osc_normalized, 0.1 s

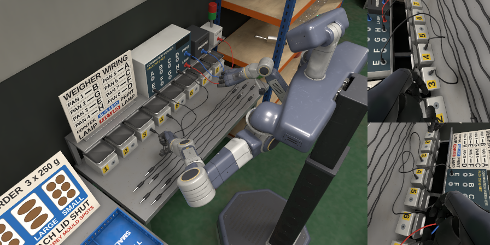R 450 -156 206, 64 -31 -71, 44 90 1, 13, tips 17 27 106, 17 67 108, 6 44 74, -10 40 66, -21 39 59. L 488 287 106, 62 35 -71, -49 87 0, 13, tips 17 -27 107, 18 -67 108, 6 -43 74, -10 -40 66, -22 -39 59. Base. Camera -145 917 1236, 42 -53 -74, -79 -62 -1

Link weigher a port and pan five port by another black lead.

[0.001, -0.117, -0.063, -0.004, 0.002, -0.046, 0.73, 0.000, 0.000, 0.000, 0.000, 0.000, 0.000, 0.000, 0.000, 0.000, 0.000, 0.000, 0.000, 0.000, 0.000, 0.000, -0.008, 0.040, -0.010, -0.002, 0.001, 0.054, 0.73, 0.000, 0.000, 0.000, 0.000, 0.000, 0.000, 0.000, 0.000, 0.000, 0.000, 0.000, 0.000, 0.000, 0.000, 0.000, 0.000, 0.000, 0.000]
